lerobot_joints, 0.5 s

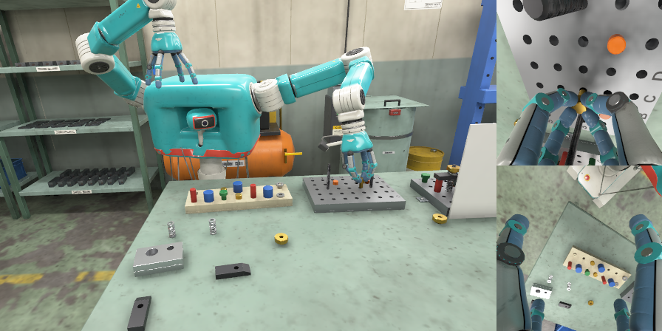R joints 122 21 -53 72 113 -115 -1, 352 39 322, 0 0 -100, 0 100 0, 126, tips 0 -73 123, 72 0 123, 0 72 123, -72 0 123. L joints 77 115 -84 115 -91 68 -102, 361 575 56, 17 21 -96, -51 -82 -27, 11, tips 0 11 123, 11 0 123, 0 -13 122, -14 0 123. Torso joints 355. Base. Camera 1156 452 395, -91 -22 -36, -22 97 -4
{"right_j1.pos": 121.6, "right_j2.pos": 20.5, "right_j3.pos": -52.7, "right_j4.pos": 72.4, "right_j5.pos": 112.8, "right_j6.pos": -115.2, "right_j7.pos": -1.2, "right_grip.pos": 100, "right_thumb_x.pos": 0.0, "right_thumb_y.pos": -72.5, "right_thumb_z.pos": 123.2, "right_index_x.pos": 72.4, "right_index_y.pos": 0.0, "right_index_z.pos": 123.3, "right_middle_x.pos": 0.0, "right_middle_y.pos": 72.4, "right_middle_z.pos": 123.3, "right_ring_x.pos": -72.4, "right_ring_y.pos": 0.0, "right_ring_z.pos": 123.3, "left_j1.pos": 76.6, "left_j2.pos": 115.0, "left_j3.pos": -84.3, "left_j4.pos": 115.2, "left_j5.pos": -91.2, "left_j6.pos": 68.2, "left_j7.pos": -102.1, "left_grip.pos": 9, "left_thumb_x.pos": 0.0, "left_thumb_y.pos": 11.4, "left_thumb_z.pos": 122.8, "left_index_x.pos": 11.5, "left_index_y.pos": 0.0, "left_index_z.pos": 122.9, "left_middle_x.pos": 0.0, "left_middle_y.pos": -13.2, "left_middle_z.pos": 122.3, "left_ring_x.pos": -13.8, "left_ring_y.pos": 0.0, "left_ring_z.pos": 122.8, "t1.pos": 355.3, "forward.pos": 0.0, "left.pos": 0.0, "turn_left.pos": 0.0}

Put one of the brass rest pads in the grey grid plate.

{"right_j1.pos": 121.6, "right_j2.pos": 20.4, "right_j3.pos": -52.7, "right_j4.pos": 72.1, "right_j5.pos": 112.8, "right_j6.pos": -115.2, "right_j7.pos": -1.3, "right_grip.pos": 100, "right_thumb_x.pos": 0.0, "right_thumb_y.pos": -72.5, "right_thumb_z.pos": 123.2, "right_index_x.pos": 72.3, "right_index_y.pos": 0.0, "right_index_z.pos": 123.3, "right_middle_x.pos": 0.0, "right_middle_y.pos": 72.3, "right_middle_z.pos": 123.3, "right_ring_x.pos": -72.3, "right_ring_y.pos": 0.0, "right_ring_z.pos": 123.3, "left_j1.pos": 76.1, "left_j2.pos": 114.6, "left_j3.pos": -84.7, "left_j4.pos": 115.1, "left_j5.pos": -91.5, "left_j6.pos": 67.4, "left_j7.pos": -101.8, "left_grip.pos": 0, "left_thumb_x.pos": -1.0, "left_thumb_y.pos": -1.8, "left_thumb_z.pos": 115.5, "left_index_x.pos": -6.5, "left_index_y.pos": -3.0, "left_index_z.pos": 110.9, "left_middle_x.pos": -5.0, "left_middle_y.pos": 8.8, "left_middle_z.pos": 109.3, "left_ring_x.pos": 10.3, "left_ring_y.pos": -3.0, "left_ring_z.pos": 106.8, "t1.pos": 355.2, "forward.pos": 0.0, "left.pos": 0.0, "turn_left.pos": 0.0}
